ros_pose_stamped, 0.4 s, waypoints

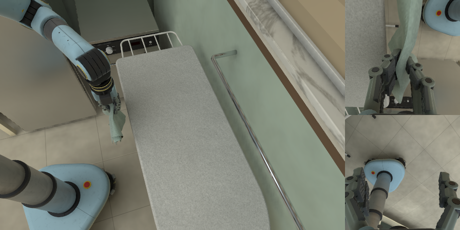R 517 -241 1055, 1 0 -100, 0 -100 0, 104. L 264 363 979, 0 1 -100, -70 -71 -1, 4. Camera 611 101 1660, -19 44 -88, 89 46 4
right_pose: {position: {x: 0.5166, y: -0.2411, z: 1.0550}, orientation: {x: 1.000, y: 0.000, z: 0.004, w: 0.001}}
right_gripper: {position: 0.1040}
left_pose: {position: {x: 0.2640, y: 0.3633, z: 0.9794}, orientation: {x: -0.925, y: 0.380, z: 0.002, w: 0.005}}
left_gripper: {position: 0.0038}

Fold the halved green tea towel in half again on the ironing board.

right_pose: {position: {x: 0.5167, y: -0.2408, z: 1.0550}, orientation: {x: 1.000, y: 0.000, z: 0.004, w: 0.000}}
left_pose: {position: {x: 0.2669, y: 0.3676, z: 0.9438}, orientation: {x: -0.925, y: 0.379, z: 0.001, w: 0.005}}
left_gripper: {position: 0.0000}
